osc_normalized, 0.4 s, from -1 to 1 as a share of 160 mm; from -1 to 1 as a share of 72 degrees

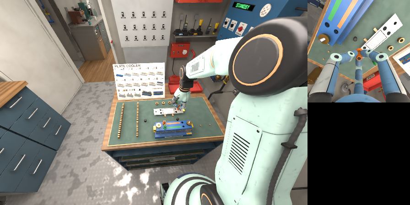R 460 2 154, -1 0 -100, 98 20 -1, 9, tips 0 -11 146, 11 6 146, -12 7 146. Base. Head -5 49. Camera 47 204 680, 66 -5 -75, -8 -100 0

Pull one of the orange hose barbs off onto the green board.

[0.576, 0.080, -0.018, -0.002, -0.003, -0.090, 1.00, 0.000, 0.024, -0.016, -0.032, -0.013, -0.025, 0.027, -0.018, -0.026, 0.000, 0.000, 0.000, 0.000, 0.000]
